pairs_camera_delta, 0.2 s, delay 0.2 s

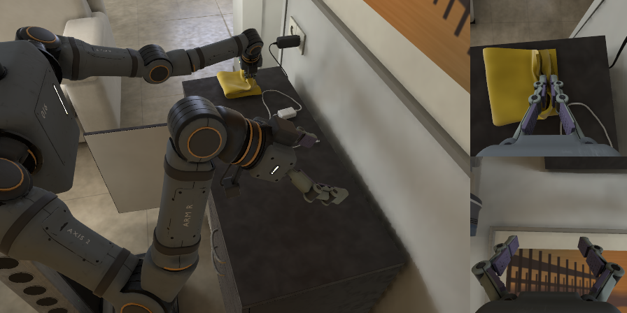R 144 17 539, 84 22 50, -22 -71 68, 106. L 58 -315 1335, 3 25 97, 98 -18 2, 6. Camera 1671, -1 -69 -73

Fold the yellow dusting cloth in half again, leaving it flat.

R: position x=+0 y=+0 z=+0 | L: position x=+0 y=+2 z=+2 rotation rx=+0.1 ry=+0.6 rz=+0.1 grip=-2
